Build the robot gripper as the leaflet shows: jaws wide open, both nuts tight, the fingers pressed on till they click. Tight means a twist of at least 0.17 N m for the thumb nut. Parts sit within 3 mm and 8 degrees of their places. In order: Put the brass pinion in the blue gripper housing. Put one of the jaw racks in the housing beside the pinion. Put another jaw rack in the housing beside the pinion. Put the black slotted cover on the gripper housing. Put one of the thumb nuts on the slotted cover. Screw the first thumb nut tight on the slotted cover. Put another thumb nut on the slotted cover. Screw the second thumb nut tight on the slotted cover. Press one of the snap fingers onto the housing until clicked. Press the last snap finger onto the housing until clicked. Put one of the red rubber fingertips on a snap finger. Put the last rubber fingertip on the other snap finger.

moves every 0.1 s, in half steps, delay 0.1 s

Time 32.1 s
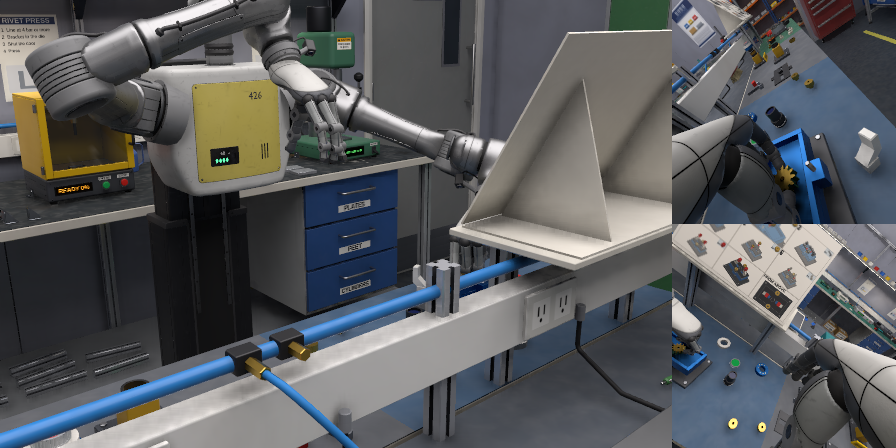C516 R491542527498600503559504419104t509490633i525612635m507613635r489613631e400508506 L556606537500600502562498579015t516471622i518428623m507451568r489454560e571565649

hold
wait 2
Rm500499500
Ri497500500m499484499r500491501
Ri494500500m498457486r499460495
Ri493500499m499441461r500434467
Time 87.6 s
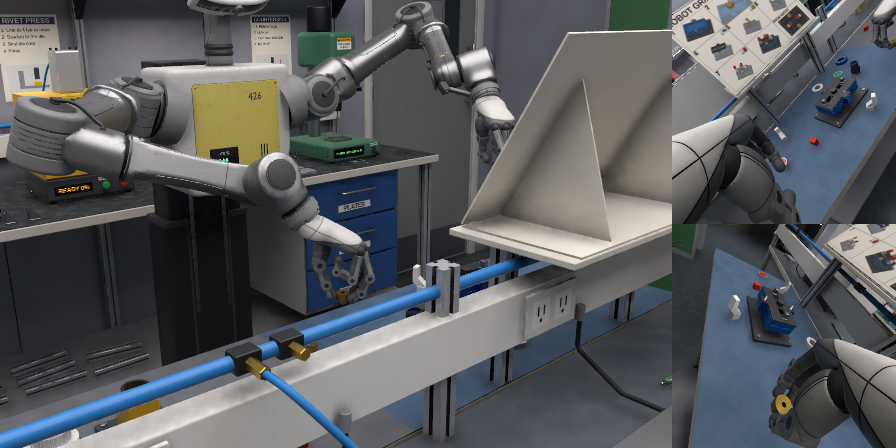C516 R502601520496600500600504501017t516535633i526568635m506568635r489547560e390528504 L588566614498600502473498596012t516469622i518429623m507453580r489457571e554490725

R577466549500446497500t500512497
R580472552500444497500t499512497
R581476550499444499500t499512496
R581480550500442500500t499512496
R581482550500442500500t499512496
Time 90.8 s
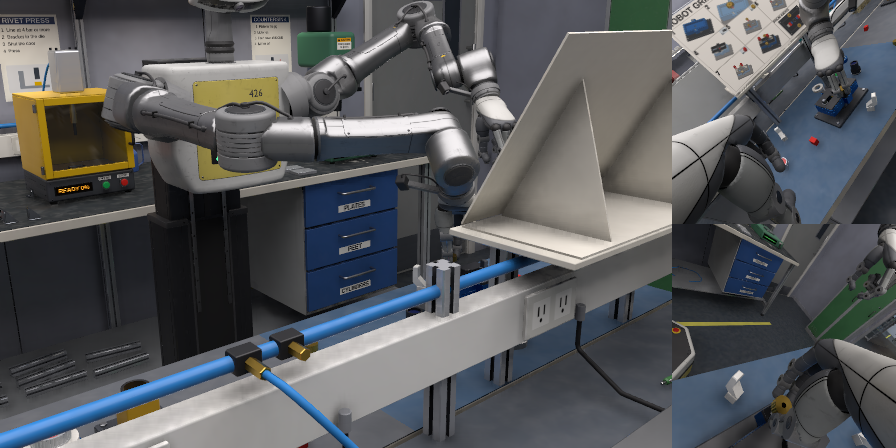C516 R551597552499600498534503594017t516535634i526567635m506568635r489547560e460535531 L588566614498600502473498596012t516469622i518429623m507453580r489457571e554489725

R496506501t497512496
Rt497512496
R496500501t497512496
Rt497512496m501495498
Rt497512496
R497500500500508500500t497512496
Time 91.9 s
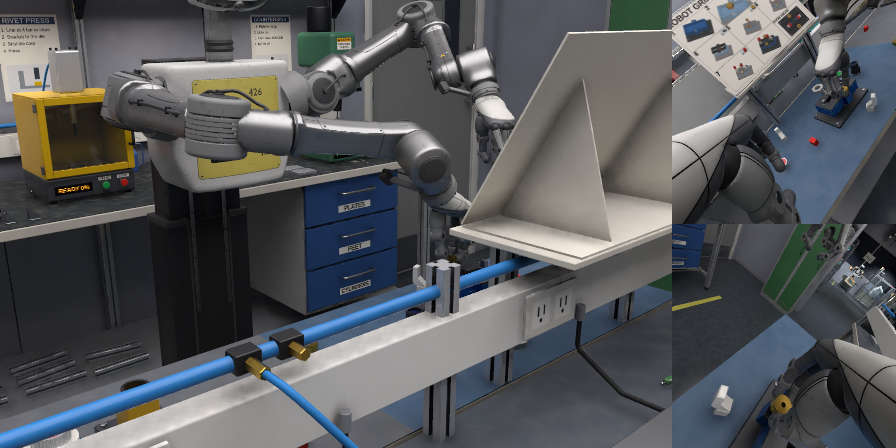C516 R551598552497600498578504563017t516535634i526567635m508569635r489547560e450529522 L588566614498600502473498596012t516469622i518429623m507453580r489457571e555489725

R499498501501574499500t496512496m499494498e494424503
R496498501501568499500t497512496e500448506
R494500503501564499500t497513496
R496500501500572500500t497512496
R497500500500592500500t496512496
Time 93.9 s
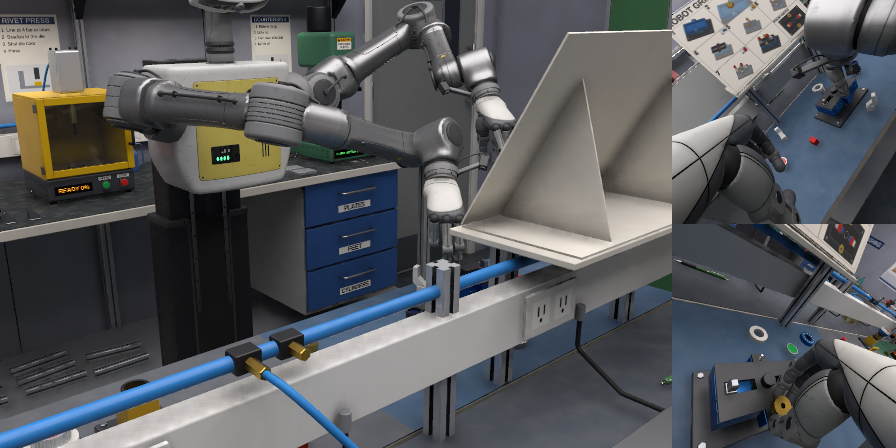C516 R551598549501600504486504401019t516533634i526567635m507568635r489547560e471527544 L588566614498600502473498596012t516469622i518429623m507453580r489457571e554490725

R493498501499482501500t500500499i500501500m500502500
R494498500499440501500t500499500i500501500
R496496498499402499500t500497500i500504500m500503500e442476431
R496496498501384499500e427476420
R494498500501382499500i500502500e423482427
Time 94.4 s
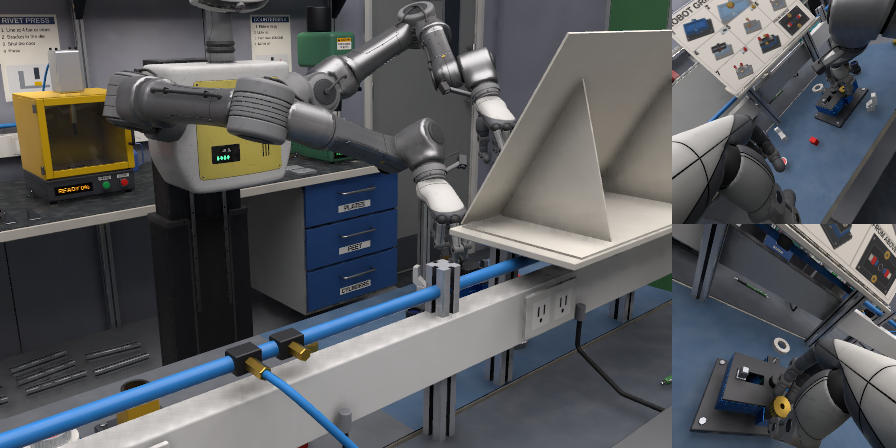C516 R552598549499600503533503406024t515530634i526570635m507571635r489547560e465525536 L588566614498600502473498596012t516469622i518429623m507453580r489457571e554489725

R494500500501382499500t500499500i500501500m500501500r500498504e424490434
R497498500501382499500m500501500r500499506e432490446
R497494500503380500500r500499506e445478461
R497500500503388500500i500501500r500499506e470468482
R497498500503410497500t500499500e494448503
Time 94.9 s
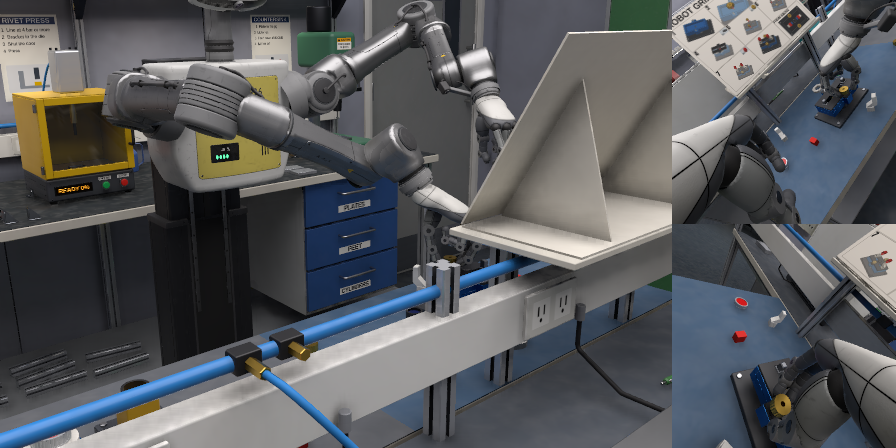C516 R552599551495600500598505482027t515529634i526572635m507573635r489545566e448519521 L588566614498600502473498596012t516469622i518429623m507453580r489457571e555489725

R499492499504430496500r500498504
R499494499503440497500r500499502e516468518
R501494499501440499500e508534500
R500496503500432500500e502602487
R499496501501426501500e507632496
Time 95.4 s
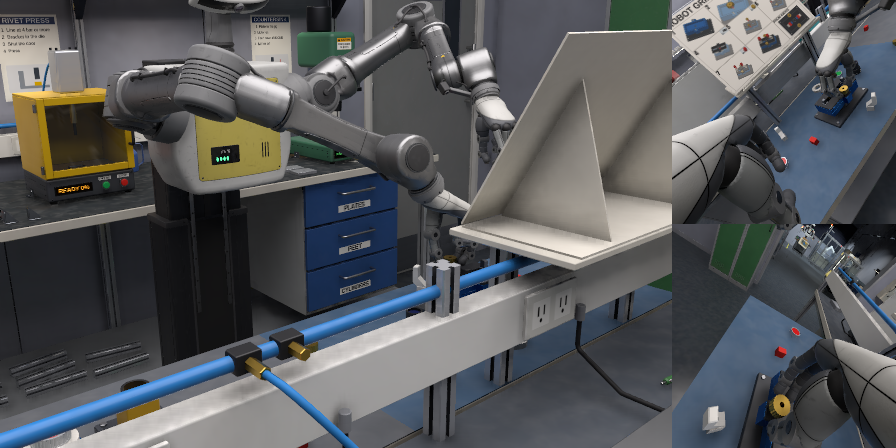C516 R552598551497600498591504542029t515528634i526573635m507573635r489543571e448512522 L588566614498600502473498596012t516469622i518429623m507453580r489457571e554489725

R496500498501418501500e532622523
R497500500501402501500
R496498504501406501500
R495498507501442501500
hold
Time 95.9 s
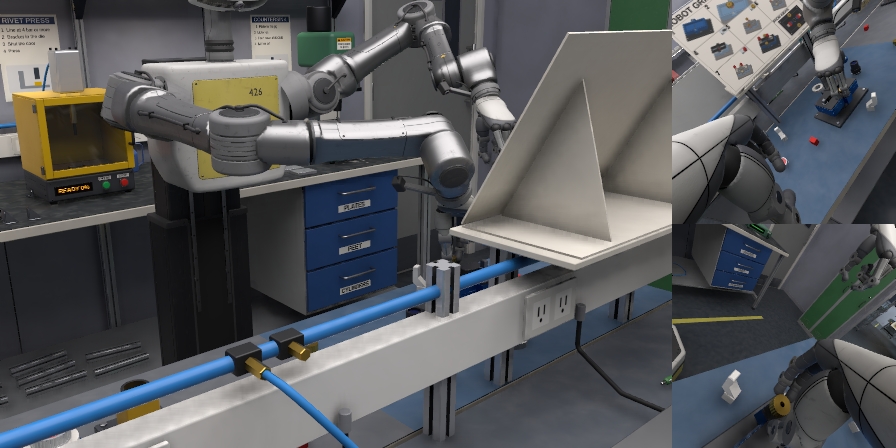C516 R551598552499600497537503593029t515528634i526573635m507573635r489543571e458536529 L588566614498600502473498596012t516469622i518429623m507453580r489457571e555489725

hold
hold
hold
hold
R498498504
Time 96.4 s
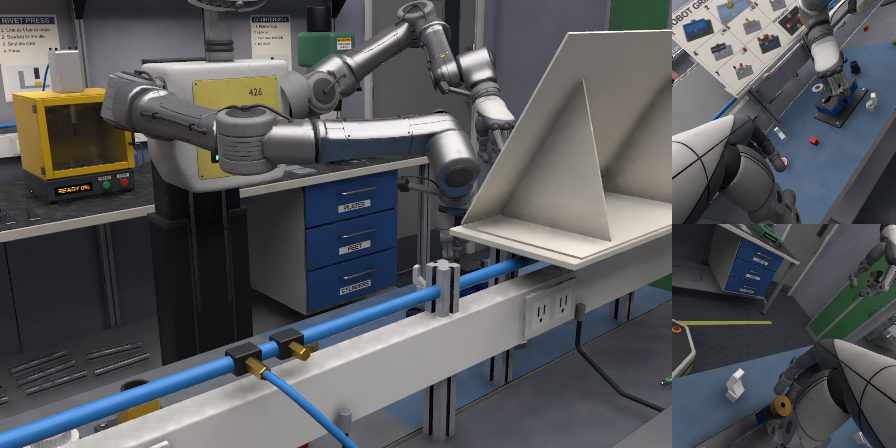C516 R551598552499600497534503594029t515528634i526573635m507573635r489543571e460536532 L588566614498600502473498596012t516469622i518429623m507453580r489457571e555489725

hold
hold
hold
R496500501t500502500i500498500m500498500
Rt501504500i500496500m500496500
hold
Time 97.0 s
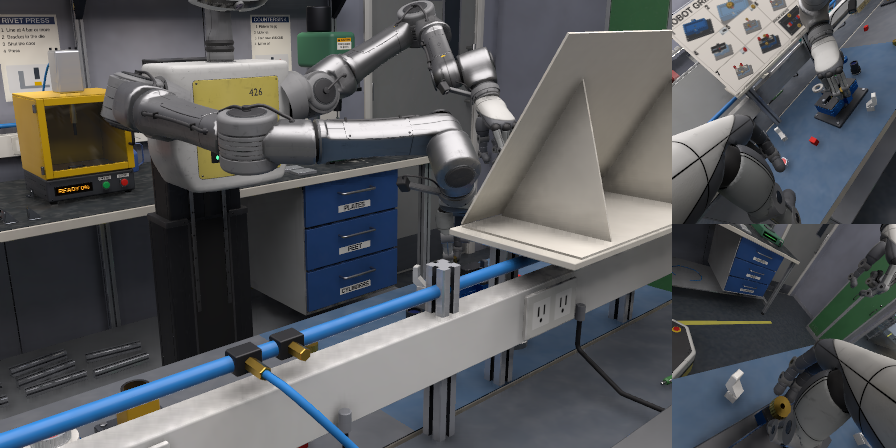C516 R551598552498600497534504594027t515529634i526572635m507572635r489543571e460536532 L588566614498600502473498596012t516469622i518429623m507453580r489457571e555489725

Rt501504500i500496500m500496500
Rt500499500i500496500m500496500
Ri500496500m500496500
Ri500498500m500501500
R497498500500508500500t500506499i499499499m500499499
R497500497500546500500t501512498i499497499m500496498r500500497
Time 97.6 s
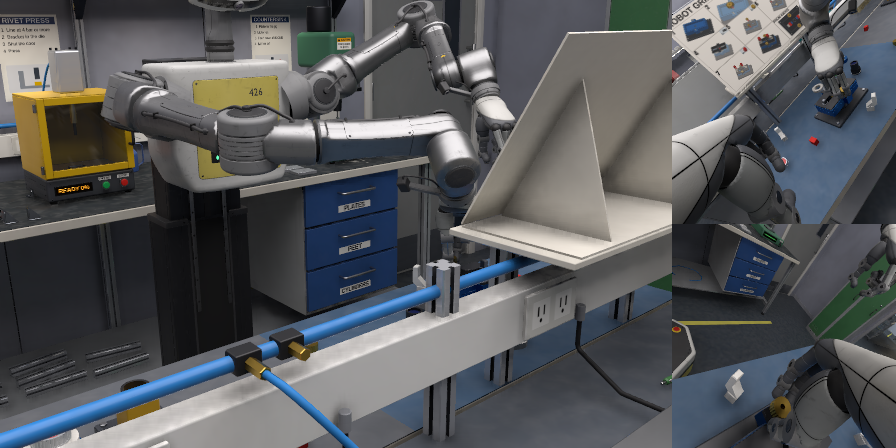C516 R551598552498600497534504594021t515530634i526567635m507567635r489543571e460536532 L588566614498600502473498596012t516469622i518429623m507453580r489457571e555489725

R496498496499586499500t501511498e428474436
R493496501499596499500t500507498i499496499m500497499r500500497e433440442
R494496505500586497500t500507498i499493498r500500497e463398471
R497498506502578496500t500508497i498492497m499495498r500500497e497364506
R496498501502570496500t500511497r500500497
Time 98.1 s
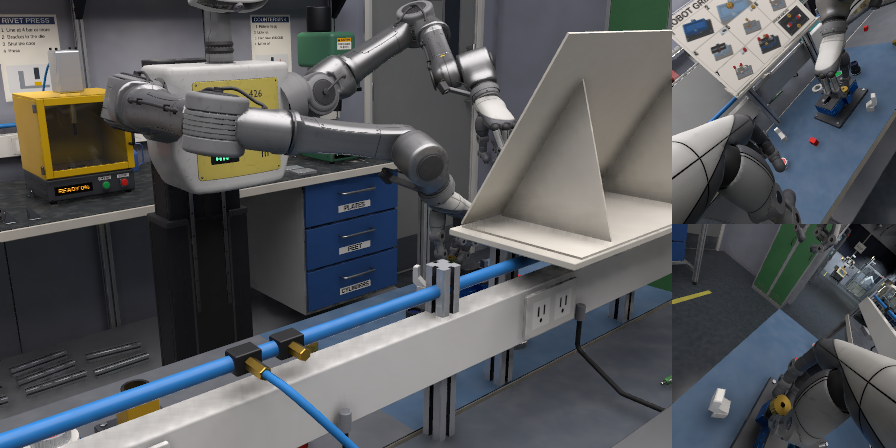C516 R552598552496600497582505557018t516533634i526567635m507567635r489543567e449524521 L588566614498600502473498596012t516469622i518429623m507453580r489457571e554489725

R493496501501562499500t500513496i499495498r500501497e506432516
R493498501501556499500t500513497r500501497
R494498503501558499500t500512497m500495498r500501497
R494498503499576499500t500511497i499494498
R497498503499600499500t499510497i498492498m500493497r500501498e520548507
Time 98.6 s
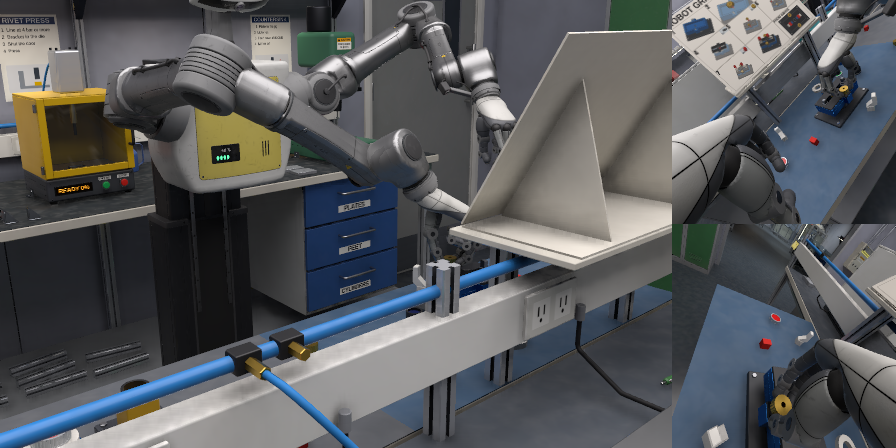C516 R552598551495600500600504504017t516534633i526568635m506567635r489544562e448510523 L588566614498600502473498596012t516469622i518429623m507453580r489457571e555489725

R497498503499614499500t499509497e544532527
R497498503499618499500t499509497r500502499e562520547
R497498503497620500500t499510498e578516564
R497498503497618500500t499510497i499493498m500494498e584518577
R497496503497618503500t499511497e584522586
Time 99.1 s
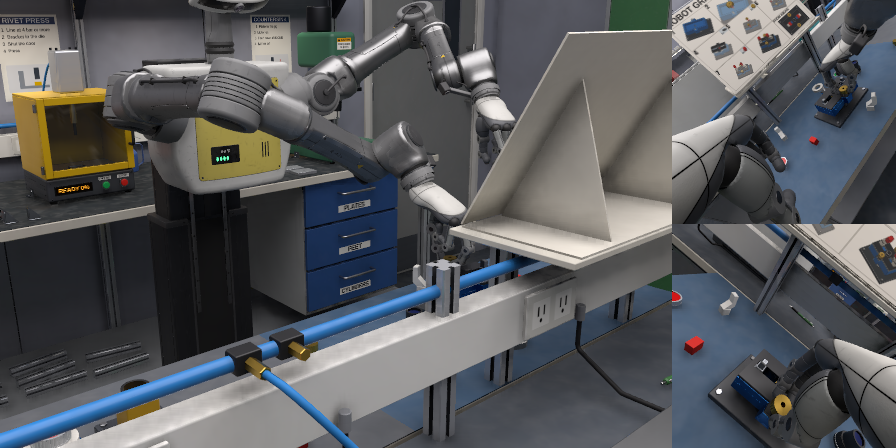C516 R552598550499600504560504420017t516534634i525567635m506566634r489546560e458518529 L588566614498600502473498596012t516469622i518429623m507453580r489457571e554489725

R496498504497614503500t499511496m500495498e575532588
R496498504497582503500t499512496e555526569
Rt499511497
R494496503499508501500t498511497
R494498503t498509498i499494498m500495498
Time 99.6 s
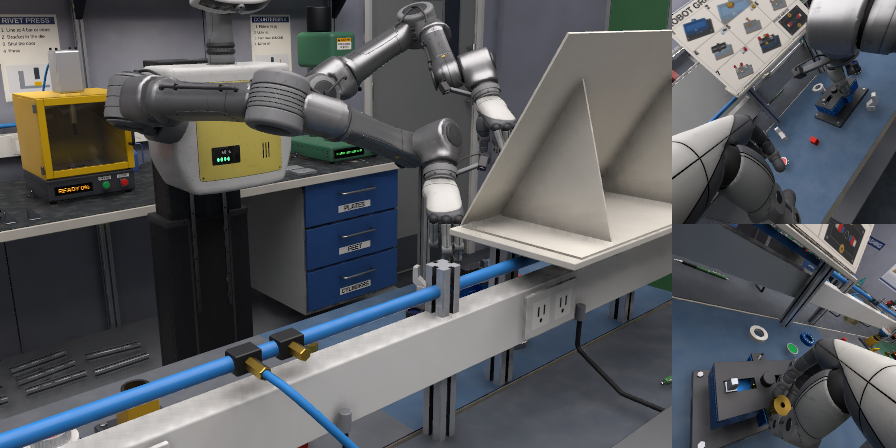C516 R551598549501600504487504401017t516534633i526567635m506566634r489547560e472522545 L588566614498600502473498596012t516469622i518429623m507453580r489457571e554489725

Rt498507499i499495499m500497499
Rt498507499
R496496501t499503499i499498499m500498499
Rt500500499i500500499m500500499
R497496500t500499500
R497496500500498500500t500499500i500501500m500501500
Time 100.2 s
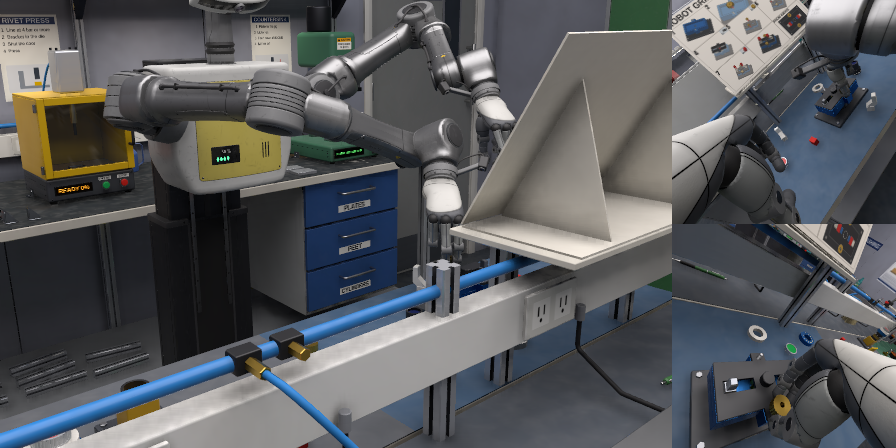C516 R551598549501600503487503401019t516533634i526568635m507567634r489547560e472522545 L588566614498600502473498596012t516469622i518429623m507453580r489457571e554489725

R496496498500462500500t500499500m500501500
R496498498500418500500t500498499i500503500m500503500
R494498497500390500500m500503500e434476425
R493498498501382499500t500498500i500502500m500502500e424478423
R494498500501382499500i500502501m500502501r500498504e424486429
